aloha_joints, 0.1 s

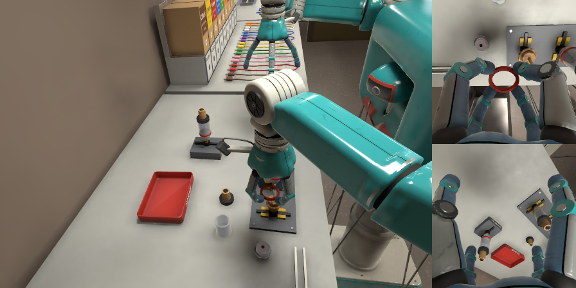R joints 93 29 -50 91 96 -114 -7, 417 -48 256, 0 0 -100, 0 100 0, 126, tips 0 -73 123, 72 0 123, 0 72 123, -72 0 123. L joints 68 78 -53 113 -83 96 3, 415 338 154, 0 0 -100, 67 -74 0, 35, tips 0 24 123, 24 0 122, 0 -24 122, -24 0 123. Torso joints 457. Base. Camera 425 689 564, 19 -76 -63, -98 -16 -10
[1.188, 1.356, -0.929, 1.971, -1.445, 1.679, 0.050, 0.28, 0.000, 0.024, 0.123, 0.024, 0.000, 0.122, 0.000, -0.024, 0.122, -0.024, 0.000, 0.123, 1.618, 0.503, -0.867, 1.589, 1.672, -1.982, -0.123, 1.00, 0.000, -0.073, 0.123, 0.072, 0.000, 0.123, 0.000, 0.072, 0.123, -0.072, 0.000, 0.123, 0.457, 0.000, 0.000, 0.000]

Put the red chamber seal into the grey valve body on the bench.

[1.159, 1.404, -0.920, 1.922, -1.446, 1.669, -0.048, 0.16, 0.000, 0.021, 0.121, 0.018, 0.000, 0.120, 0.000, -0.019, 0.120, -0.017, 0.000, 0.120, 1.618, 0.503, -0.867, 1.588, 1.672, -1.982, -0.123, 1.00, 0.000, -0.073, 0.123, 0.072, 0.000, 0.123, 0.000, 0.072, 0.123, -0.072, 0.000, 0.123, 0.457, 0.000, 0.000, 0.000]
